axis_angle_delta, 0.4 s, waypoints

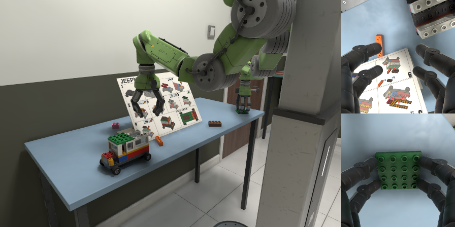R 361 -532 19, 0 0 -100, -70 71 0, 53, tips 18 -34 147, 18 35 147, -18 35 146, -18 -34 147. L 374 194 157, 0 0 -100, 39 92 0, 45, tips 18 30 146, 18 -30 147, -18 -31 147, -18 31 147. Base. Camera -265 686 413, 69 -66 -31, -69 -72 0

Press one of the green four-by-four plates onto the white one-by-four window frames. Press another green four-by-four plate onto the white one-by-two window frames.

right position: 0.0 0.1 -0.3; rotation: -0.98 -0.14 0.17 0.2; gripper: 5.2; thumb: 0.0 0.1 -0.1; index: 0.0 0.0 0.0; middle: 0.0 0.0 0.0; ring: 0.0 0.0 0.0
left rotation: 0.99 -0.12 0.00 0.3; gripper: 4.4; thumb: 0.0 0.0 0.0; index: 0.0 0.0 0.0; middle: 0.0 0.0 0.0; ring: 0.0 0.0 0.0
base: 0.0 -5.9 0.0
